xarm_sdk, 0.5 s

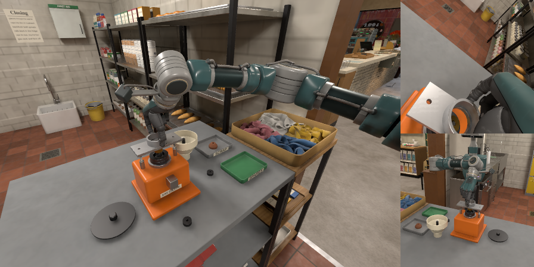R 653 42 201, 0 0 -100, 97 -26 0, 34, tips 15 14 124, 16 80 126, 6 45 63, -10 42 56, -22 42 51. Base. Camera 262 326 467, 55 -69 -48, -79 -62 -1
arm.set_servo_cartesian([653.0, 41.9, 200.8, -179.9, 0.2, 75.1])
arm.set_gripper_position(297)
arm.move_thumb(15.2, 13.6, 124.2)
arm.move_index(15.5, 79.5, 125.7)
arm.move_middle(6.4, 44.7, 62.8)
arm.move_ring(-9.9, 42.3, 55.9)
arm.move_little(-21.7, 41.5, 50.7)
base.move(0.0, 0.0, 0.0)

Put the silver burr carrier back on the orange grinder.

arm.set_servo_cartesian([650.7, 42.4, 192.2, -179.8, 0.2, 74.6])
arm.set_gripper_position(160)
arm.move_thumb(16.2, 31.1, 121.5)
arm.move_index(17.0, 60.7, 122.7)
arm.move_middle(6.4, 44.7, 62.7)
arm.move_ring(-10.4, 41.9, 56.5)
arm.move_little(-21.0, 40.7, 51.4)
base.move(-0.1, -0.1, 0.0)
